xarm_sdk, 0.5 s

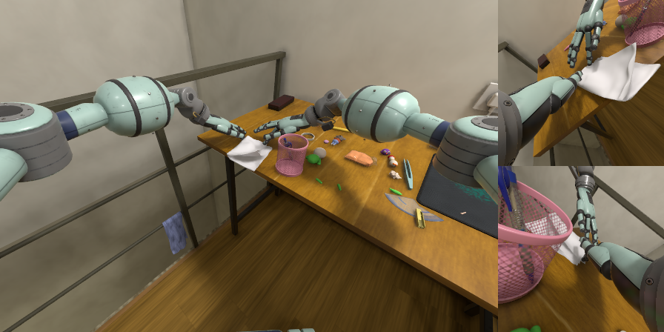R 710 -143 740, 8 16 -98, 41 90 18, 11, tips 55 104 74, 21 107 124, 4 153 102, -18 145 97. L 711 61 742, -1 0 -100, -62 78 1, 23, tips 55 -104 74, 24 -131 110, 5 -153 102, -18 -145 97. Camera 131 -4 1124, 78 -3 -63, -4 -100 0
right.set_servo_cartesian([710.1, -142.7, 740.4, 169.7, 0.1, 155.6])
right.set_gripper_position(99)
right.move_thumb(55.4, 103.9, 74.1)
right.move_index(21.3, 106.7, 123.9)
right.move_middle(4.0, 153.4, 101.7)
right.move_ring(-17.8, 144.7, 97.0)
left.set_servo_cartesian([711.3, 61.5, 741.9, 179.5, -0.3, -141.6])
left.set_gripper_position(206)
left.move_thumb(55.4, -103.8, 74.2)
left.move_index(24.0, -130.9, 110.0)
left.move_middle(4.6, -153.3, 101.9)
left.move_ring(-17.6, -145.2, 97.4)

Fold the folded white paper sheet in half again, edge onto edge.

right.set_servo_cartesian([715.5, -134.3, 738.9, 170.1, 0.1, 155.6])
right.set_gripper_position(92)
right.move_thumb(56.1, 103.6, 74.0)
right.move_index(20.3, 104.5, 124.4)
right.move_middle(4.0, 153.0, 102.0)
right.move_ring(-17.9, 144.7, 97.0)
left.set_servo_cartesian([711.6, 61.6, 741.5, 179.4, -0.3, -141.6])
left.set_gripper_position(207)
left.move_thumb(55.7, -103.9, 74.7)
left.move_index(23.9, -131.1, 110.1)
left.move_middle(4.6, -153.4, 101.7)
left.move_ring(-17.7, -145.2, 97.5)
